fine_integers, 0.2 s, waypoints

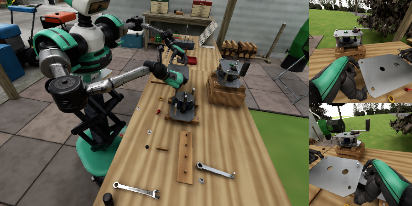R 533 35 1021, -12 63 -77, 98 18 -1, 39, tips 14 10 114, 15 84 115, 6 44 74, -10 40 66, -22 39 59. L 499 242 1025, 11 -63 -77, -98 -18 1, 41, tips 14 -9 117, 15 -86 119, 6 -44 74, -10 -40 66, -21 -39 60. Base. Camera 662 -687 1447, -24 74 -62, 93 35 5
53336,3507,102104,-16331,-19469,-5881,3901,1422,975,11427,1501,8370,11548,611,4382,7395,-1001,4005,6583,-2175,3913,5938,49922,24218,102496,20028,-16580,7199,4110,1430,-871,11746,1547,-8589,11921,618,-4373,7423,-987,-3995,6639,-2094,-3917,5962,0,0,0

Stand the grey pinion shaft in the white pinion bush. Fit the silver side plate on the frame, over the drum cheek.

54484,1858,102366,-16226,-19557,-5907,3878,1622,941,11426,1700,8271,11548,625,4390,7369,-992,4039,6558,-2155,3914,5941,51254,22088,102759,19985,-16638,7275,4274,1679,-798,11758,1687,-8667,11959,619,-4374,7434,-991,-3991,6642,-2076,-3920,5971,5,-2,0
